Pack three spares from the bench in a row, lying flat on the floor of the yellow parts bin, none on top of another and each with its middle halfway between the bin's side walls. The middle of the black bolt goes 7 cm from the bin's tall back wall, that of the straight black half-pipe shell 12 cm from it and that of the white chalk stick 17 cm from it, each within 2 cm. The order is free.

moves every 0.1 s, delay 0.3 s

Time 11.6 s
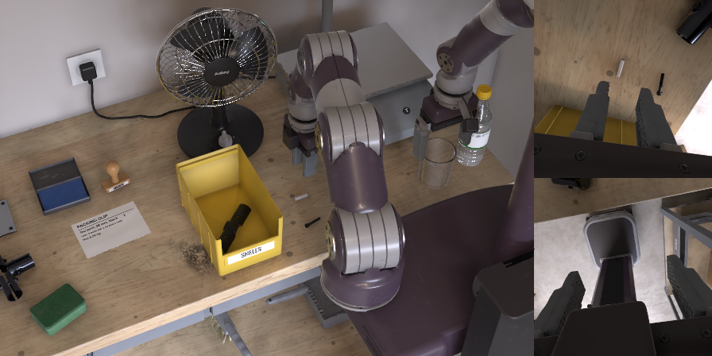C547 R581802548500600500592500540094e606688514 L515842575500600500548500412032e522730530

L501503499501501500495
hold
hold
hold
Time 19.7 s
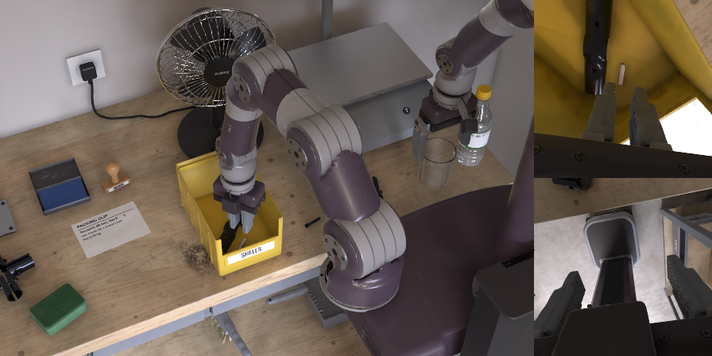C547 R581802548500600500592500540094e606688514 L481845541500600501588500453020e497724516

L548488517499511499500
L549500518500510499500
L548509518500510499504
L542521515500511499500
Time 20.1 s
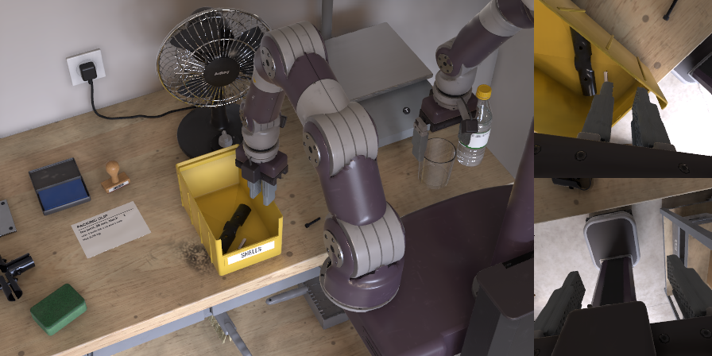C547 R581802548500600500592500540094e606688514 L494830546499600500579500439024e509712514

L535530512501511499500
L524534508501510499500
L513533504501508499500
L506527501500505500500
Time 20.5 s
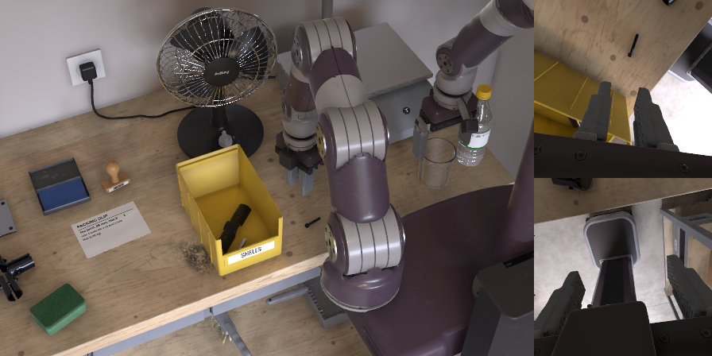C547 R581802548500600500592500540094e606688514 L513833554500600499569500428028e520716521

L502519499501503500505
L501510499501502500500
hold
L500499500500500500497
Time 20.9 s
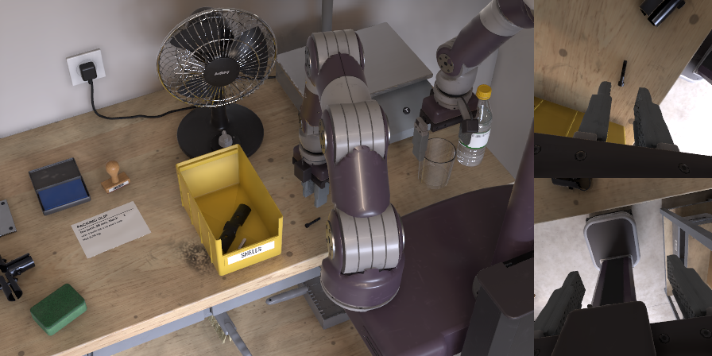C547 R581802548500600500592500540094e606688514 L520847557500600499560499420028e524727527

hold
hold
hold
hold
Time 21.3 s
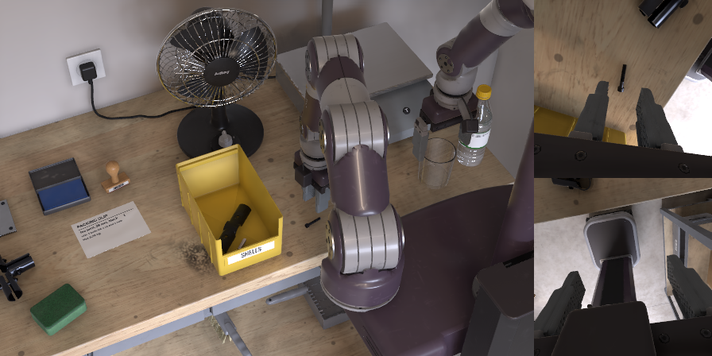C547 R581802548500600500592500540094e606688514 L520849557500600499559500419033e524729528

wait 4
L498507497500502500500
L495515496500503500500
L494522496501505500500
L494525496501506500500
L496523496
